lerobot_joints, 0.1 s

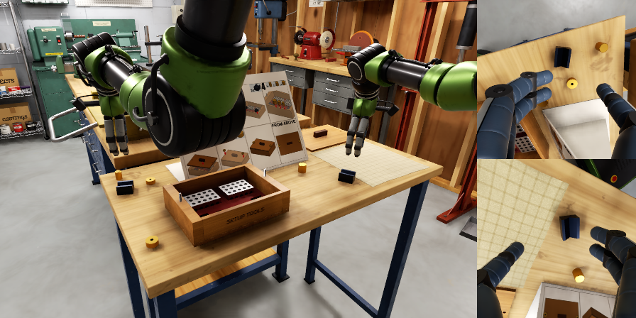R joints -17 25 68 -25 -73 -127, 630 -86 94, -11 7 -99, -83 55 13, 80, tips 0 -49 145, 12 48 147, -12 48 147. L joints 38 18 84 20 -66 149, 545 542 133, 1 1 -100, 99 16 1, 54, tips 0 58 146, 12 -13 147, -12 -13 146. Torso joints 786. Base. Camera -179 275 427, 91 -3 -41, -3 -100 0
{"right_j1.pos": -16.5, "right_j2.pos": 25.0, "right_j3.pos": 68.2, "right_j4.pos": -25.4, "right_j5.pos": -72.7, "right_j6.pos": -126.7, "right_grip.pos": 63, "right_thumb_x.pos": 0.0, "right_thumb_y.pos": -48.8, "right_thumb_z.pos": 145.5, "right_index_x.pos": 11.5, "right_index_y.pos": 48.0, "right_index_z.pos": 146.9, "right_middle_x.pos": -11.5, "right_middle_y.pos": 48.1, "right_middle_z.pos": 146.9, "left_j1.pos": 37.9, "left_j2.pos": 18.1, "left_j3.pos": 84.2, "left_j4.pos": 19.6, "left_j5.pos": -66.2, "left_j6.pos": 149.2, "left_grip.pos": 43, "left_thumb_x.pos": 0.0, "left_thumb_y.pos": 58.4, "left_thumb_z.pos": 145.5, "left_index_x.pos": 11.5, "left_index_y.pos": -12.9, "left_index_z.pos": 146.6, "left_middle_x.pos": -11.5, "left_middle_y.pos": -12.6, "left_middle_z.pos": 146.2, "t1.pos": 785.7, "forward.pos": 0.0, "left.pos": 0.0, "turn_left.pos": 0.0}

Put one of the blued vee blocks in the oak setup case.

{"right_j1.pos": -16.4, "right_j2.pos": 24.9, "right_j3.pos": 68.3, "right_j4.pos": -25.3, "right_j5.pos": -72.6, "right_j6.pos": -126.9, "right_grip.pos": 64, "right_thumb_x.pos": 0.0, "right_thumb_y.pos": -49.5, "right_thumb_z.pos": 145.9, "right_index_x.pos": 11.5, "right_index_y.pos": 48.4, "right_index_z.pos": 146.9, "right_middle_x.pos": -11.5, "right_middle_y.pos": 48.4, "right_middle_z.pos": 146.9, "left_j1.pos": 37.7, "left_j2.pos": 17.9, "left_j3.pos": 84.6, "left_j4.pos": 19.4, "left_j5.pos": -66.3, "left_j6.pos": 149.4, "left_grip.pos": 43, "left_thumb_x.pos": 0.0, "left_thumb_y.pos": 58.0, "left_thumb_z.pos": 144.8, "left_index_x.pos": 11.5, "left_index_y.pos": -12.7, "left_index_z.pos": 146.6, "left_middle_x.pos": -11.5, "left_middle_y.pos": -12.5, "left_middle_z.pos": 146.2, "t1.pos": 785.7, "forward.pos": -4.0, "left.pos": 12.6, "turn_left.pos": -0.7}
